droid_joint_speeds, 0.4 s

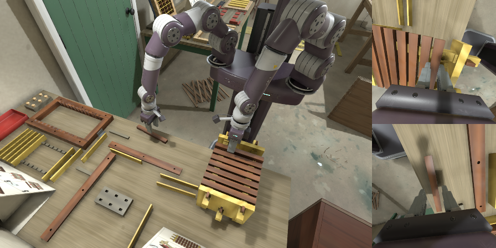R joints 29 45 39 77 0 18 63, 405 -381 76, 0 0 -100, 100 -4 0, 40. L joints -28 28 28 106 -25 13 149, 399 31 187, 14 3 -99, -98 -11 -15, 20. Torso joints 830. Base. Camera 894 77 845, -58 -31 -75, -49 87 2

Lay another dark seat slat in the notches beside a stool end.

[0.00, 0.00, 0.00, 0.00, 0.00, 0.00, 0.00, 0.57, -0.01, -0.01, -0.01, 0.00, 0.01, 0.04, 0.00, 1.00, 0.000, 0.000, 0.000, 0.000]
